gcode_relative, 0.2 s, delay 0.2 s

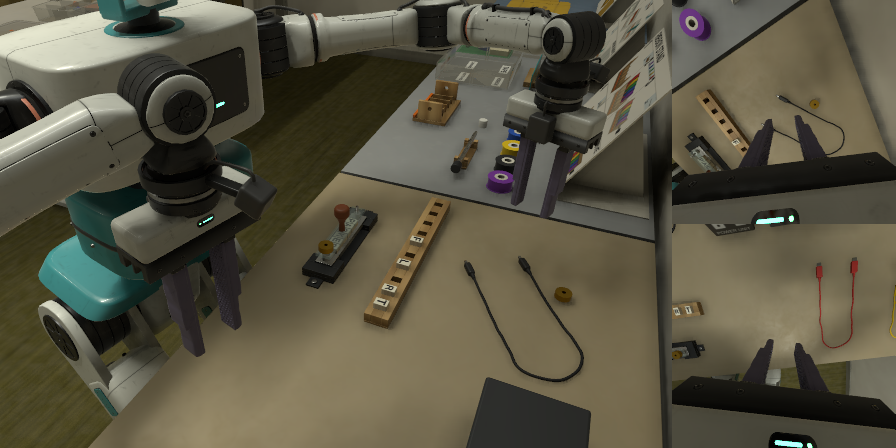R 355 -189 189, 0 0 -100, -7 -100 0, 39. L 529 328 146, 0 0 -100, 98 -17 0, 40. Base. Camera 707 -441 613, -49 66 -57, 81 59 0

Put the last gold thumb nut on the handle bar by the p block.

T2 G91 G1 X21.8 Y-4.2 Z-16.9 A0.0 B-0.2 C-4.8 S40.2
